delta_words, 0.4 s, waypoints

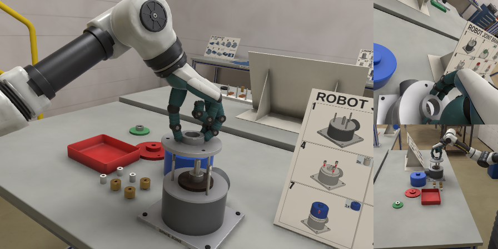R 26 201 527, 0 100 0, 93 -1 36, 38, tips 16 20 125, 24 73 126, 6 73 125, -10 43 56, -22 42 51. Base. Camera 387, 3 33 94, 100 -8 0

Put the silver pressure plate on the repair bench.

R left 136 down 30 away 83 ccw 9 tipleft 1 close 15t501529492i498484496m500488496r500499500l501499501 B500500500
